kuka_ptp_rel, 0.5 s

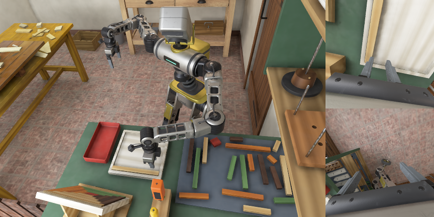R joints 90 120 -76 131 -81 100 -108, 198 -453 175, 0 0 -100, -87 -50 0, 110. L joints 82 43 -87 83 -96 87 -15, 514 245 67, 0 1 -100, -82 -58 -1, 34. Torso joints 430. Base. Camera 828 750 1049, -44 -53 -72, -71 70 -8

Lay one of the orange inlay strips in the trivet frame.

L: PTP_REL {A1 -2.27, A2 20.60, A3 0.74, A4 22.65, A5 -0.13, A6 -0.91, A7 2.12}
